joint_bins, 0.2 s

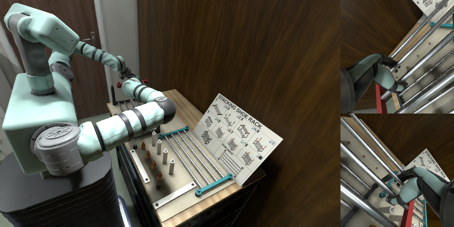R joints 98 15 -83 95 89 -107 139, 441 110 194, 0 0 -100, 100 -4 0, 41, tips 13 12 104, 20 68 105, 5 65 105. L joints 54 100 -61 121 79 -51 63, 452 375 197, 0 -1 -100, -100 4 0, 41, tips 13 -13 104, 20 -69 105, 5 -64 105. Torso joints 280. Base. Camera 125 -619 783, 41 69 -60, 88 -47 7

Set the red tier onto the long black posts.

136 105 129 109 134 125 134 83 128 128 128 128 128 128 128 128 128 119 149 125 123 144 155 91 81 128 128 128 128 128 128 128 128 128 128 128 128 128
